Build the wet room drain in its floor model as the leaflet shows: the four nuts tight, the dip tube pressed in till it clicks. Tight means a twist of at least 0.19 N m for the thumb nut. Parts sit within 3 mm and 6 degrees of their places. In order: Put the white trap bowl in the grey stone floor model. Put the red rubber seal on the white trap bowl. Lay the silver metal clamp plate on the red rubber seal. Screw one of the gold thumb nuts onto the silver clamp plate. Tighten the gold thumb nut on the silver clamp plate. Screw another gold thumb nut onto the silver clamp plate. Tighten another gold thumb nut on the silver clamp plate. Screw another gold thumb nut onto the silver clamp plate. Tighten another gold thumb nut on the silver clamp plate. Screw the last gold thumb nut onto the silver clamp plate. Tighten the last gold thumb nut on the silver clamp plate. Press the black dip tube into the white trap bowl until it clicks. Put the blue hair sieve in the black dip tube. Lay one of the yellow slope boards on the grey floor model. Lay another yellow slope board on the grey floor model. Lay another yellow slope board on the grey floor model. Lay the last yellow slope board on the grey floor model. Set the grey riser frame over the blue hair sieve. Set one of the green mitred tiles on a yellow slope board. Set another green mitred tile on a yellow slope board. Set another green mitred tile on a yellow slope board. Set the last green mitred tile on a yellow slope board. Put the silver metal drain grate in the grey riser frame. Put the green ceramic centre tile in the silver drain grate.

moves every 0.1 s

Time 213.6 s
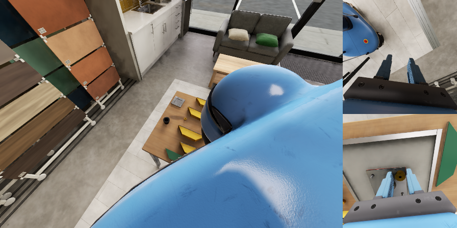C557 R650697359500600500597500475034e585629314 L390710155500600500405500468040e452656206

R500504500500447500500
R500504500500446500500
R500504500501446500500
R500504500501447500500
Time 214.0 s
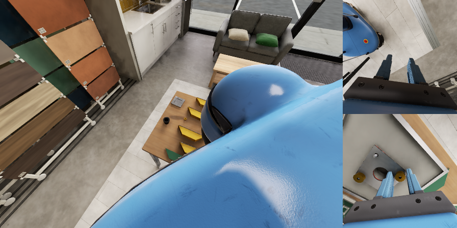C557 R650697359500600501584500555034e585629314 L390710155500600500405500468040e452656206

R500504500500447500500
R500504500500447500500
R500503500500447500500
R500504500500446500500
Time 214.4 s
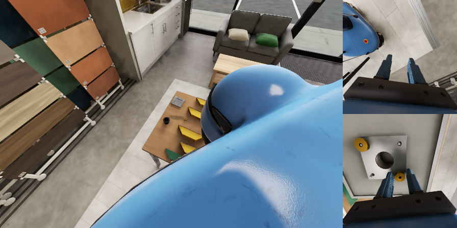C557 R650697359499600500528500596034e585629314 L390710155500600500405500468040e452656206

R500504500500446500500
R500504500500447500500
R499503500500447500500
R499503500500446500500
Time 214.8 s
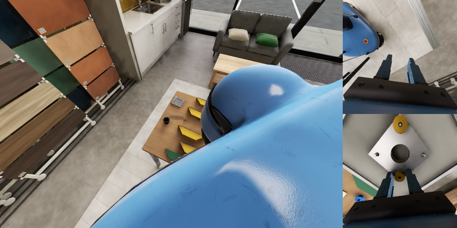C557 R650697359499600500448500586034e585629314 L390710155500600500405500468040e452656206

R500504500500446500500
R500504500500447500500
R500504500500447500500
R500504500500447500500
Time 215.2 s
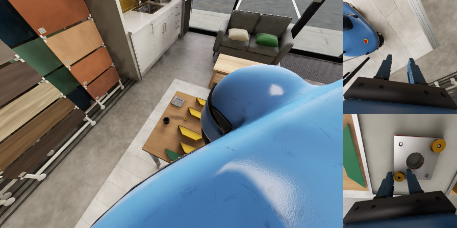C557 R650697359499600500400500510034e585629314 L390710155500600500405500468040e452656206

R501503500500447500500
R500503500500447500500
R500504499500447500500
R500504499500446500500
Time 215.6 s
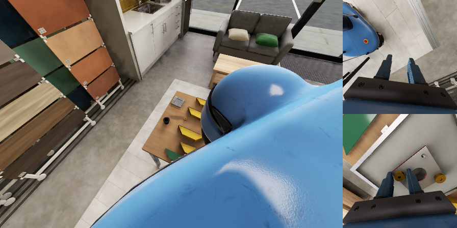C557 R650697359500600499425499434034e585629314 L390710155500600500405500468040e452656206

R500504500500446500500
R499504500500447500500
R500504500501447500500
R500504500501447500500
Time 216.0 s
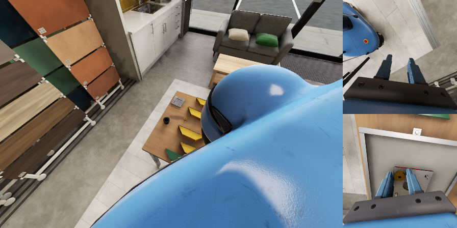C557 R650697359500600500497500400034e585629313 L390710155500600500405500468040e452656206

R500504500500450500500
R500504500500469500500
hold
R500503500500499500500
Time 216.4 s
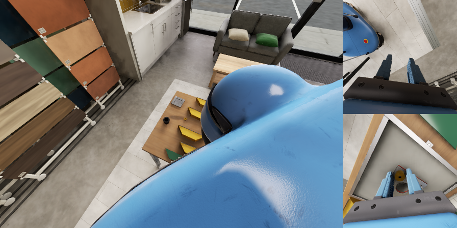C557 R650697359500600500535500406034e585629313 L390710155500600500405500468040e452656206

R500503500500500500466
hold
hold
hold
R500504500
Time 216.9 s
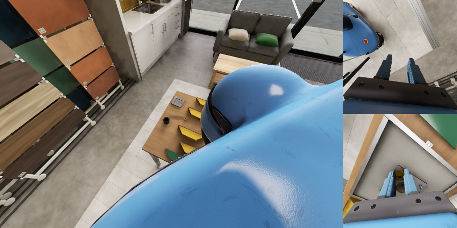C557 R650697359500600500535500406024e585629314 L390710155500600500405500468040e452656206

hold
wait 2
R500504500500523500500
R500504500500546500500
R500504500500553500500
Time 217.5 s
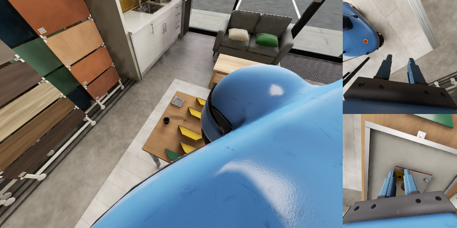C557 R650697359500600500491500400024e585629313 L390710155500600500405500468040e452656206

R500504500499553500500
R500504500499553500500
R500504499500554500500
R500504499500554500500
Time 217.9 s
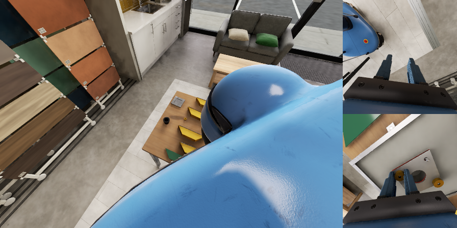C557 R650697359500600500420500439024e585629313 L390710155500600500405500468040e452656206

R500504499500554500500
R499504499500553500500
R499504499499553501500
R499504499499553501500
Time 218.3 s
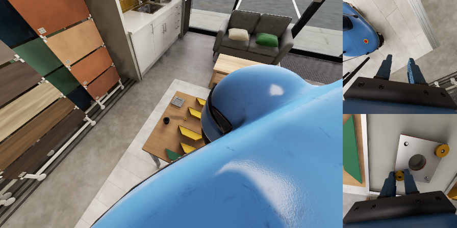C557 R650697359499600500401500517024e585629314 L390710155500600500405500468040e452656206

R499504499500553500500
R499504499500554500500
R499504499500554501500
R498504499500554501500
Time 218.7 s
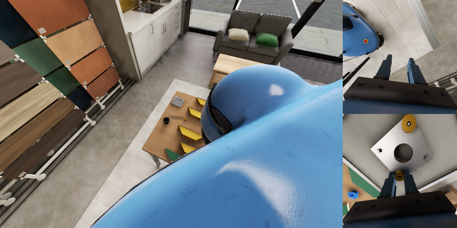C557 R650697359500600500446499584024e585629314 L390710155500600500405500468040e452656206

R498504499499553501500
R498504500499553501500
R499504500500553500500
R500504500500553500500
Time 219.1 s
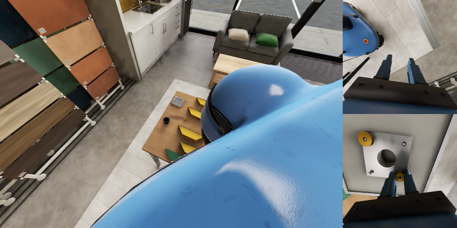C557 R650697359499600500524500597022e585629314 L390710155500600500405500468040e452656206

R500504500500553500500
R499504500500554500500
R499504500499554500500
R499504500499553500500
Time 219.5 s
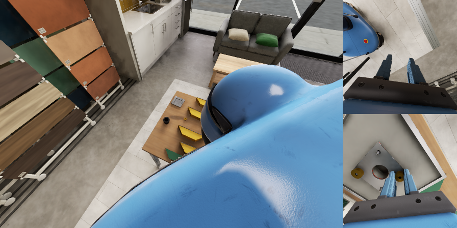C557 R650697360500600500588500548022e585629314 L390710155500600500405500468040e452656206

R499504499500553500500
R499504499500554500500
R499504499499554500500
R499504499499553500500
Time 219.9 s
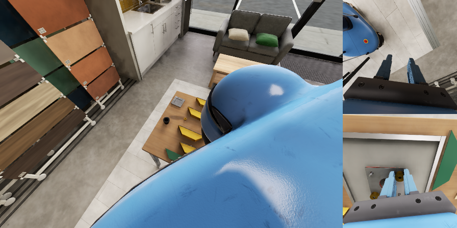C557 R650697359500600500595500468022e585629313 L390710155500600500405500468040e452656206

R499504499500549501514
R498504499500530501512
R498504500499510500500
hold
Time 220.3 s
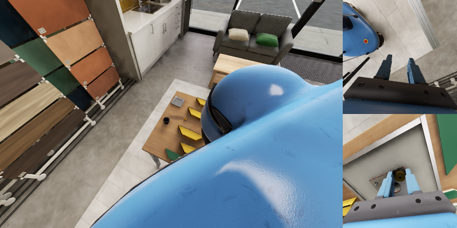C557 R650697359500600500577500436036e585629314 L390710155500600500405500468040e452656206

R500503500500500500500
hold
R501503500500496500500
R500504500500477500500
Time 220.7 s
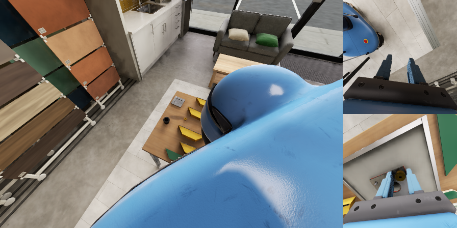C557 R650697359500600500581500442034e585629314 L390710155500600500405500468040e452656206

R500504500500457500500
R500504500500448500500
R500503500500447500500
R500504500500447500500
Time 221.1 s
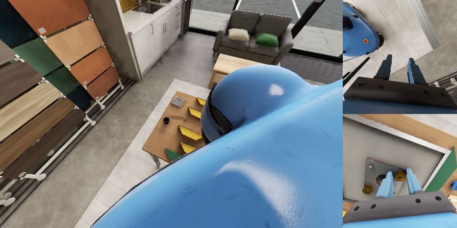C557 R650697359500600500599500516034e585629314 L390710155500600500405500468040e452656206

R500504500500446500500
R500504500500446500500
R500504499500447501500
R500503499500447501500
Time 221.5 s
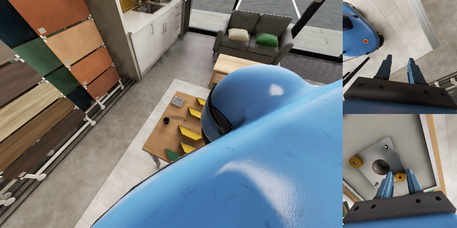C557 R650697359500600500564500577034e585629314 L390710155500600500405500468040e452656206

R500503500501447500500
R499504500501447500500
R500504500500446500500
R500504500500446500500
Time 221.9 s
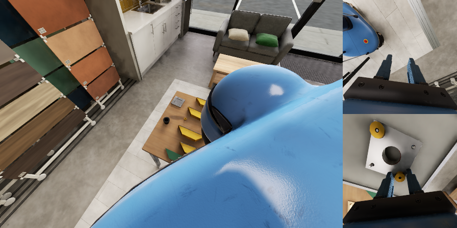C557 R650697359499600500476500597034e585629314 L390710155500600500405500468040e452656206

R500504500500447500500
R500504500500447500500
R500503500500447500500
R500503500500447500500
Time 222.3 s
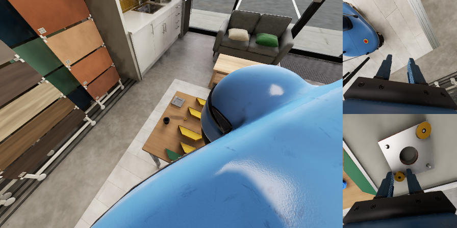C557 R650697359499600500413499549034e585629314 L390710155500600500405500468040e452656206

R500504500500446500500
R500504500500447500500
R500504500500447500500
R500504500500446500500
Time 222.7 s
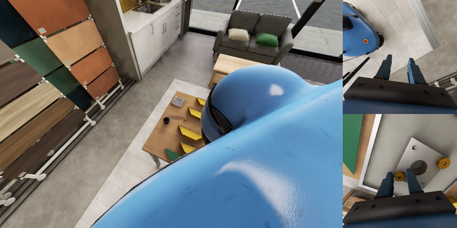C557 R650697359500600499405499469034e585629314 L390710155500600500405500468040e452656206

R500504500501446500500
R500504500501447500500
R500504500500447500500
R500503500500446500500
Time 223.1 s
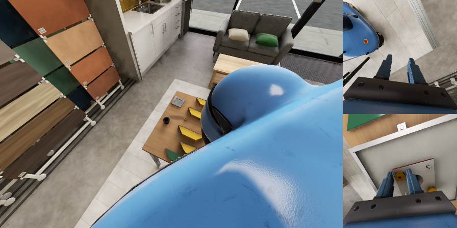C557 R650697359500600500458500409034e585629314 L390710155500600500405500468040e452656206

R500503500500447500500
R500504499500447500500
R500504500500450500500
R500504500500469500500
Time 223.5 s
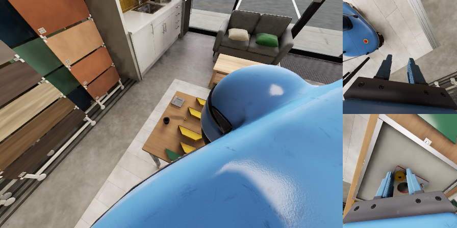C557 R650697359500600499531500405034e585629314 L390710155500600500405500468040e452656206

hold
hold
R500504500500500500466
hold
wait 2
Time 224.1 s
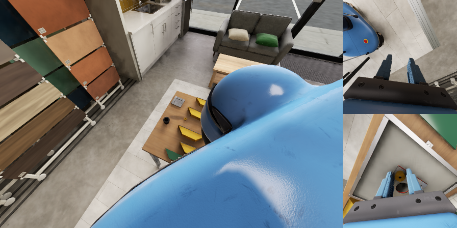C557 R650697359500600499535499406031e585629314 L390710155500600500405500468040e452656206

hold
hold
hold
hold
R499503500500523500500
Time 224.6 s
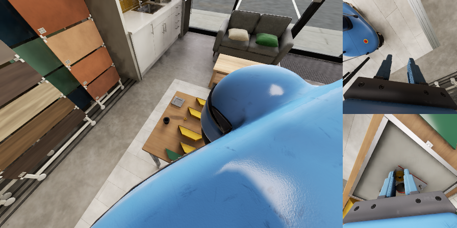C557 R650697359500600499530499405024e585629314 L390710155500600500405500468040e452656206

R499503500500546500500
R499503500500553500500
R499503500500553500500
R500503500500553500500
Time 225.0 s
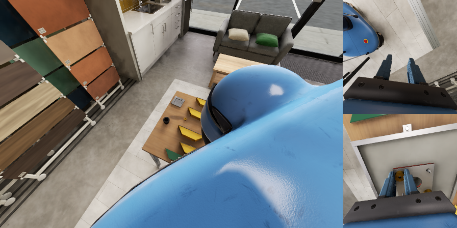C557 R650697359500600500452499413024e585629314 L390710155500600500405500468040e452656206

R500503500500553500500
R499503500500553500500
R499503500500553500500
R499503500500554500500
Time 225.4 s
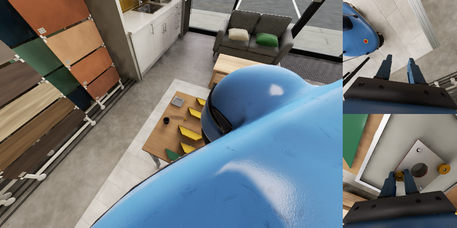C557 R650697359500600500403500476024e585629313 L390710155500600500405500468040e452656206

R499503500500554500500
R499503499499554500500
R499503499499553500500
R499503500500553500500
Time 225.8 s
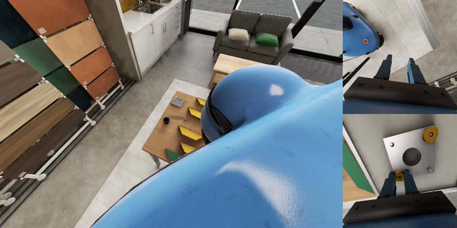C557 R650697359500600500416500555024e585629314 L390710155500600500405500468040e452656206

R499503500500553500500
R499503500500553500500
R499503500500554500500
R499503500500554500500
